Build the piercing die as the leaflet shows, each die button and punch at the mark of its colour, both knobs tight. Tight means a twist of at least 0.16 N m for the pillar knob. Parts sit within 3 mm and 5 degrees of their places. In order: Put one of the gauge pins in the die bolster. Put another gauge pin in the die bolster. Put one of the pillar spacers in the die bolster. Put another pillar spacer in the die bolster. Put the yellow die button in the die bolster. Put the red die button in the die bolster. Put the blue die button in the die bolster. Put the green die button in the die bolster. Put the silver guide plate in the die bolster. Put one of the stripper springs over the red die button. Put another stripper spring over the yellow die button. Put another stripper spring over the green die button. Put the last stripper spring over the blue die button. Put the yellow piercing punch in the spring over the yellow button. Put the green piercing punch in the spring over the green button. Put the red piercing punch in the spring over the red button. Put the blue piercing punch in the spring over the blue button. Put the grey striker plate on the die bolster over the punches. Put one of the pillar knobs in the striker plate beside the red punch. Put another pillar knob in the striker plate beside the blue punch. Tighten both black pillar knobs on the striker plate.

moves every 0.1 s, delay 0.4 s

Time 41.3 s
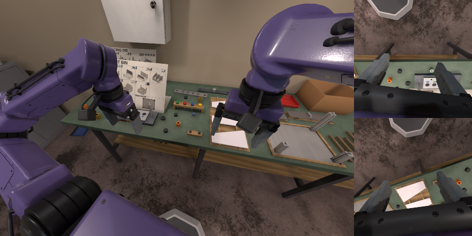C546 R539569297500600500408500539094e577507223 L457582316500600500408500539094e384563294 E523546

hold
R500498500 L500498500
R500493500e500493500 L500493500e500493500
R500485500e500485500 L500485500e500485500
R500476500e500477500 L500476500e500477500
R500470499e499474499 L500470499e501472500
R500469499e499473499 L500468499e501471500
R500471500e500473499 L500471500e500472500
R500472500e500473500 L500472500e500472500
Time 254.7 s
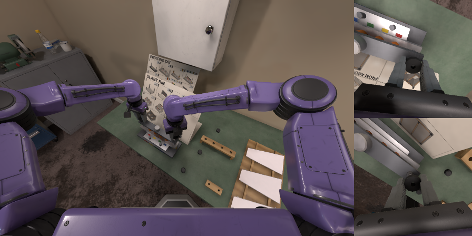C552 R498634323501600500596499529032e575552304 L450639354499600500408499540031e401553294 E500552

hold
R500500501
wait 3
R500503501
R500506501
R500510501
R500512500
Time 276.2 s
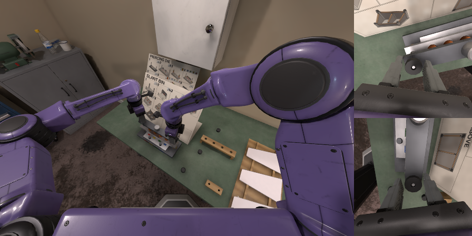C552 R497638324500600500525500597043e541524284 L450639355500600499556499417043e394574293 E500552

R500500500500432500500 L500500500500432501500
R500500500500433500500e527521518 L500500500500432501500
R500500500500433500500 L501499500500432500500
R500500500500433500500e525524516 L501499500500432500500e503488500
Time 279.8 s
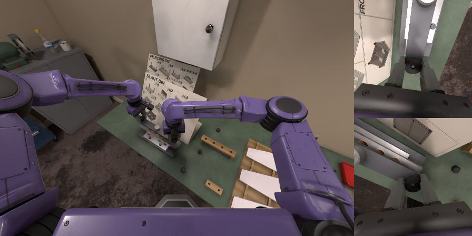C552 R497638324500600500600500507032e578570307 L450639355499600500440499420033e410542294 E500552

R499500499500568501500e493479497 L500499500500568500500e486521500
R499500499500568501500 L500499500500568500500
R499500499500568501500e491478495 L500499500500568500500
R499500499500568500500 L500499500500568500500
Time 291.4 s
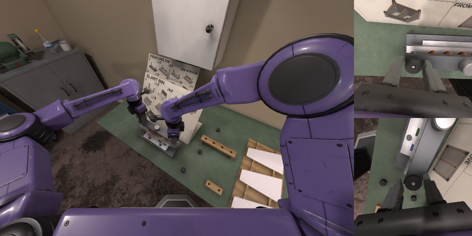C552 R497637324500600500501500600042e544524285 L450638355500600499575500434042e394573293 E500552

R545479475500500500503e532475469 L453479481500500500504
R549480473 L449480480
R550481473 L448481480
R550481475499500499500 L449481480
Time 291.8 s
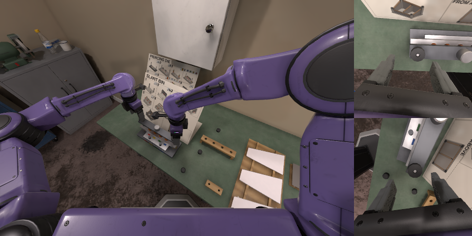C552 R502629321500600500501500600077e550518280 L444629353500600500575500434076e390570289 E500552

R546483476 L451482481
R536486481e533493473 L461486485
R526490486e525496480 L472490490
R515494493 L485495495
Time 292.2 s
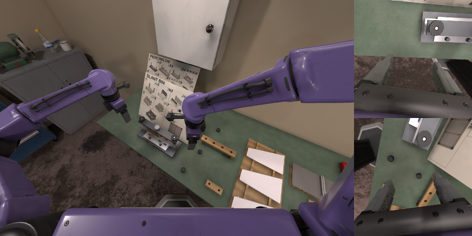C552 R518621313499600501501499600080e562510269 L428622347500600501575500434080e380568278 E500552

R508498497
hold
hold
hold
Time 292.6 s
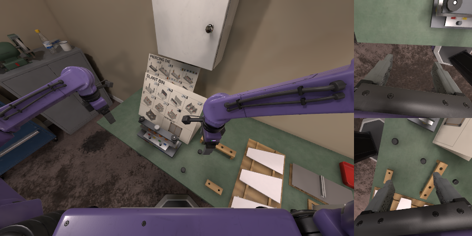C552 R531616306499600501501499600080e574507260 L414617342501600500575500434080e374568268 E500552

hold
R500500500
hold
R500501501
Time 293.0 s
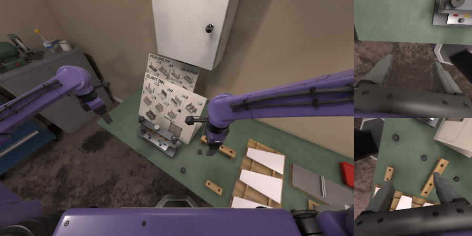C552 R532616305500600500501500600080e575506258 L412616341500600500575500434080e373568266 E500552

hold
L500500500
hold
hold
hold
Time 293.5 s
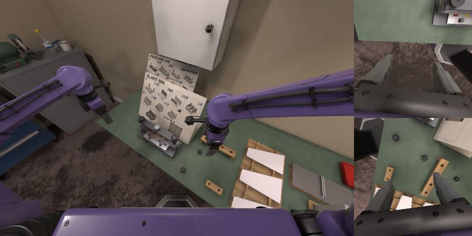C552 R532616305500600500501500600080e575506258 L412616341500600500575500434080e373568267 E500552

hold
hold
hold
hold
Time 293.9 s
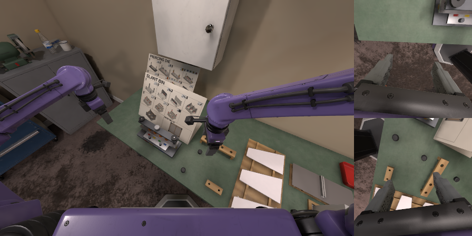C552 R532616305500600500501500600080e575506258 L412616341500600500575500434080e373568267 E500552

hold
hold
hold
hold
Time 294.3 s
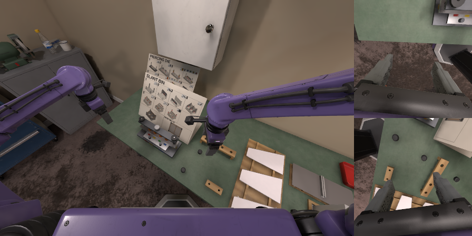C552 R532616305500600500501500600080e575506258 L412616341500600500575500434080e373568267 E500552

done
